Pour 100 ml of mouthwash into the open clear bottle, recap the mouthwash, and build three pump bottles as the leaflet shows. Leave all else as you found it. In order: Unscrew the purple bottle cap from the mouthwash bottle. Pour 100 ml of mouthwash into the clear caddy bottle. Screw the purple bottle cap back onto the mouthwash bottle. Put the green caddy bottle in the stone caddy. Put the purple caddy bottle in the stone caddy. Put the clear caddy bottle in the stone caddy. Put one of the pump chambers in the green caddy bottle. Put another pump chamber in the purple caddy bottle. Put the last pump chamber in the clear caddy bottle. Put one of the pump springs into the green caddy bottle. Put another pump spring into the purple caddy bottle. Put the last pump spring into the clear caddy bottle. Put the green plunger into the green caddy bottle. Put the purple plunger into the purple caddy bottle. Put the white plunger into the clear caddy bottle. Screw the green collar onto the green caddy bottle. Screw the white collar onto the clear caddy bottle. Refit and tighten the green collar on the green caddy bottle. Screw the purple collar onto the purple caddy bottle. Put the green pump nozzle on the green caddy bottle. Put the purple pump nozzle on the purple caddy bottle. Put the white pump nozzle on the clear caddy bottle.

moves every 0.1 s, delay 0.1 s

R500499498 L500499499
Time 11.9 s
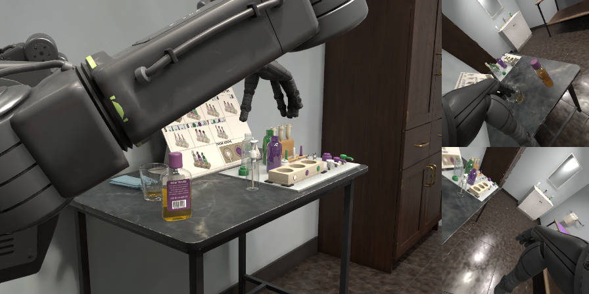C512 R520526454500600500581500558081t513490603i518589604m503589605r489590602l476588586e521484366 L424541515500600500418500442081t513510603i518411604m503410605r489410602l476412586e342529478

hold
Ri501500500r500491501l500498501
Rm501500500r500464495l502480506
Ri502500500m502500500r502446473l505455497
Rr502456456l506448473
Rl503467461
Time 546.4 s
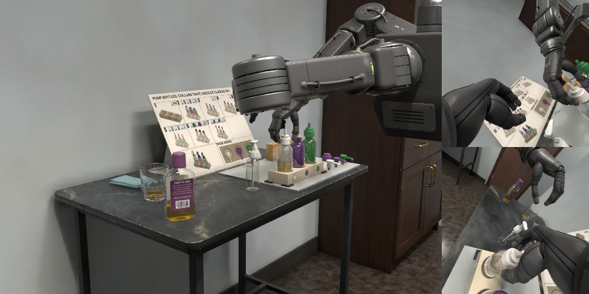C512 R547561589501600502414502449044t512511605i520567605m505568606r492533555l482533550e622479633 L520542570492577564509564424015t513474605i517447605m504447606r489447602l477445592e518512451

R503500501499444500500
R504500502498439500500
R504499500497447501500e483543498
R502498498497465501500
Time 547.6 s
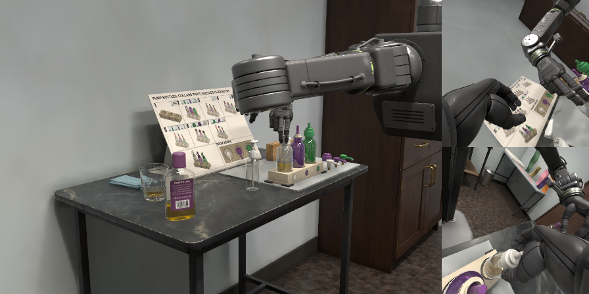C512 R548561589500600500473500404044t512511605i520567605m505568606r492533555l482533550e619504638 L521542571492577564509564424015t513474605i517447605m504447606r489447602l477445592e518513451

hold
hold
hold
hold
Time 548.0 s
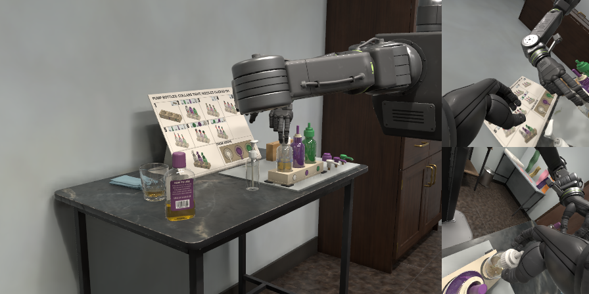C512 R548561589500600500473500404044t512511605i520567605m505568606r492533555l482533550e619504638 L521542571492577564509564424015t513474605i517447605m504447606r489447602l477445592e518513451

hold
hold
Rt500501500i500499500m500498500
Rt500507500i500495500m500494500
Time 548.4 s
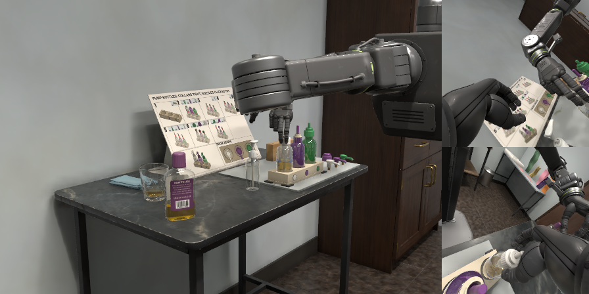C512 R548561589500600500473500404044t512511605i520567605m505567606r492533555l482533550e619504638 L521542571492577564509564424015t513474605i517447605m504447606r489447602l477445592e518513451

Rt500510500
Rt500505500i500494500m500494500
R501500500t500505500i500494500m500494500
R501502500t501504499i500497499m500497499
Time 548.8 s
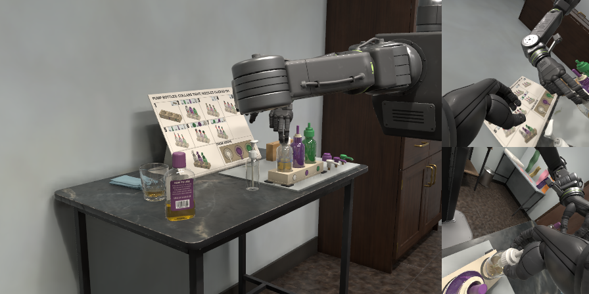C512 R548561589500600500473500404030t512518605i520560606m505560606r492533555l482533550e619504638 L521542571492577564509564424015t513474605i517447605m504447606r489447602l477445592e518513451

R501504500t503526491i498489496m500489495r500501499l500501499
R502505500500502500500t506543477i497480492m499480490r500500498l501500498
R501505500500511500500t507548469i497475490m499476487r500500497
R501504500500523500500i497474490l501500498
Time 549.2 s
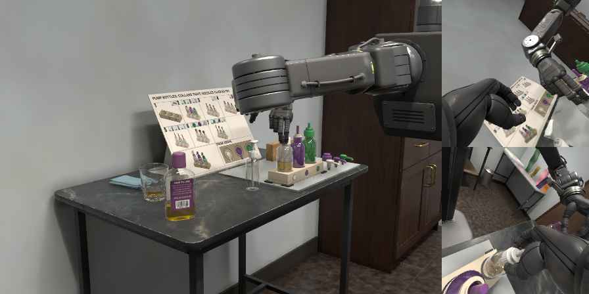C512 R548562589500600500470500405024t513522604i520559604m504559604r492533553l482533548e619504638 L521542571492577564509564424015t513474605i517447605m504447606r489447602l477445592e518512451

R501504500501540500500t507546470i497473489m500474487r500500498l501500498e516476505
R501504500501553500500t506542475i496477492m499477490r500500498e512456499
R501504500500556501500t505536482i498480494m499480492r500500498l500500498e505442491
R502504500499553501500t504529488i500484496m502485495r500500498l500500498e501452489
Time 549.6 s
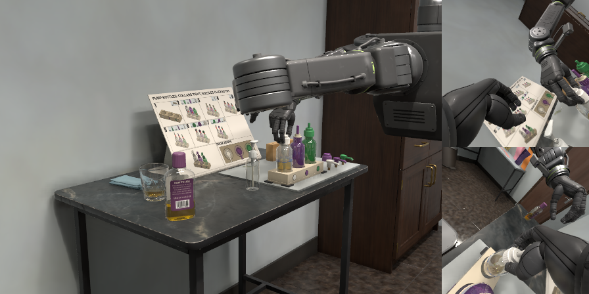C512 R547562589501600502428502430024t513522604i518559605m500558604r492533551l483533546e623492638 L521542570492577564509564424015t513474605i517447605m504447606r489447602l477445592e518513452

R502504500498549501500t500521493i500488498m505490497r500500498e500482495
R502505499499552501500t498513497i499493499m503494499r500501498l500500498e499508502
R500504501499560502500t498510498i499496500m501496500e492521502
R499504501500568502500t500510498l500501499e479522496
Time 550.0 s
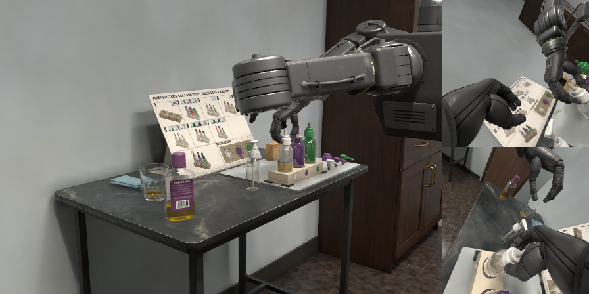C512 R548563589503600501402503480026t511520604i520559605m505559605r492534548l482533544e623489638 L521542570492577564509564424015t513474605i517447605m504447606r489447602l477445592e518513452

R499503502500572503500t503514497i499494499m500493498r500501499e465512485
R500502501500572503500t504522493i498490497m499489496l500501500e453490470
R500502501501571502500t506532487i497484495m499484494r499501500l500501500e445470454
R501502501502554502500t507540480i497480493m499481492r499501500e455468456
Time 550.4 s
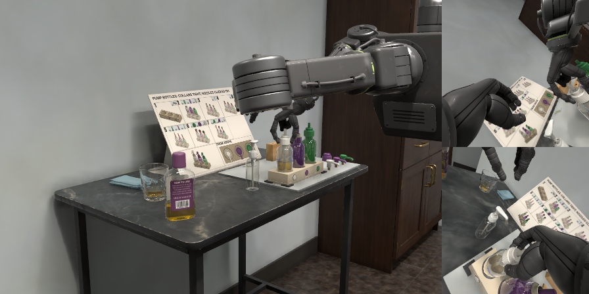C512 R548563589501600498417502555025t511520604i520558605m505559604r492535548l482534543e611488630 L521542571492577564509564424015t513474605i517447605m504447606r489447602l477445592e518513452

R501501501502533501500t507542477i497479492m499479491
R502501502502515501500t507541478m499480491r500501499
R502501502t506537482i497481494m500481492l500501499
Rt505531487i498485495m502485494
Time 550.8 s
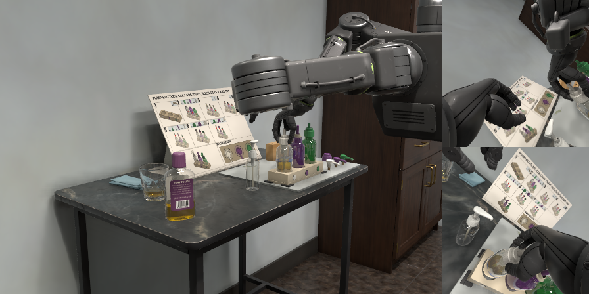C512 R548563589500600500435500576024t511522604i520559605m503559605r491536547l482535543e605482623 L521542571492577564509564424015t513474605i517447605m504447606r489447602l477445592e518513452

Rt504525491i499488497m502488496
Rt503519495i499491498m500490497
Rt501513497i499493499m500493498
Rt501511497i498494499m500494498
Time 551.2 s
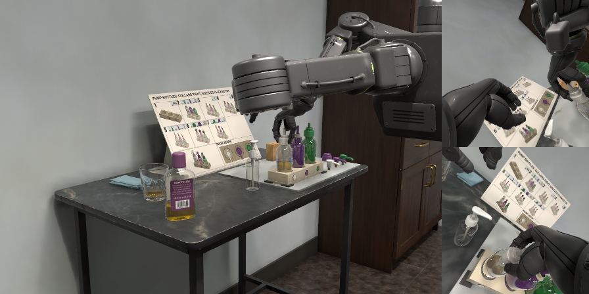C512 R548563589500600500436500577026t512520604i521559605m505559605r491536547l482536542e604482623 L521542570492577564509564424015t513474605i517447605m504447606r489447602l477445592e518513452

Rt501511498i499495499m500495499
Rt501514496i499494498m500494498
Rt502524492i498489497m500489496r500500501l500499501
Rt502526492i498488497m500488496
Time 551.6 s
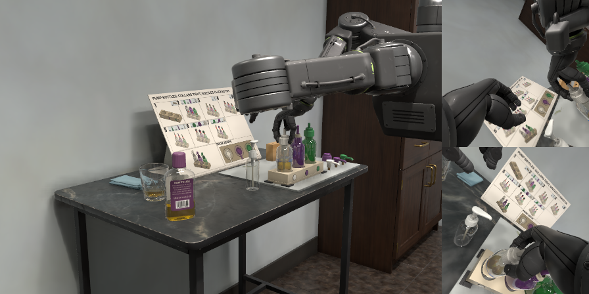C512 R548563589500600500436500577026t512520604i520559605m505559605r491536547l481535543e604482623 L521542571492577564509564424015t513474605i517447605m504447606r489447602l477445592e518513452

R501498500t501509498i499495499m500496499r500500501l501500500e500495498
R501494500500499500500t500499500i500501500m500501500r500500499l500501499e501490496
R501494500500494500500t500498500m500501500e504489499
R501495500500486500500t500498500i500502500m500502500e509492504
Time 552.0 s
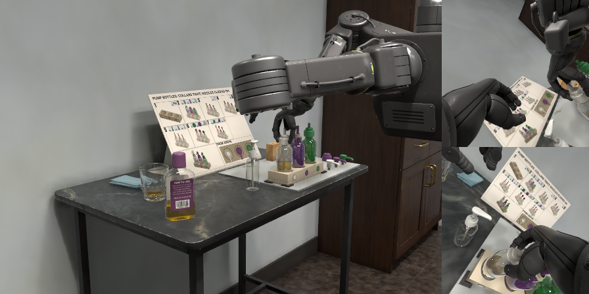C512 R547562589500600500434500576030t511518604i520560605m505560605r492536547l481536542e605480622 L520542571492577564509564424015t513474605i517447605m504447606r489447602l477445592e518513452

R502497500500468500500t500498500i500502500m500502500e521495515
R502498500500450500500t501495500i500505500m500505500r500500501l500500501
R502499500500437500500t501494500i500506500m500506500l500499502e540496527
R502499500500432500500r500498505l501499503
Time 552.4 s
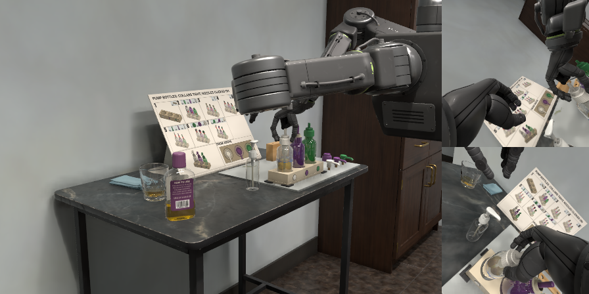C512 R547562589501600501408501540039t512514604i520565605m505565605r492536547l481535543e613479628 L521542571492577564509564424015t513474605i517447605m504447606r489447602l477445592e518513452

R502499500500438500500m500502500r500499503l501498505e529495515
R502498500499448501500r500499506l501499503e521497510
R502499500499456501500l501498503e509490500
R501499500499461501500r500499504l501499502e501487494
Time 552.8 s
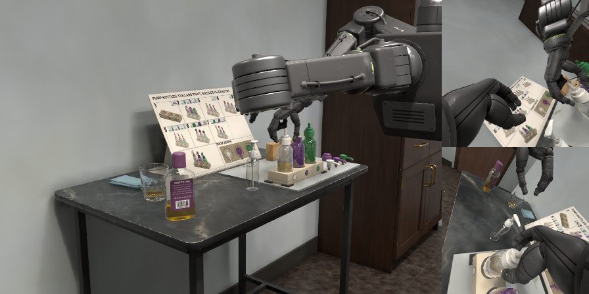C512 R548562589502600501403502478043t512511604i520567605m505567605r492534553l482533547e620477631 L521542571492577564509564424015t513474605i517447605m504447606r489447602l477445592e518513451

R499498500499464501500r500500502l500499502e503505504
R498498500499466502500r500500501e510535520
R499498500499465501500l500500501e514560529
R502499501499463500500
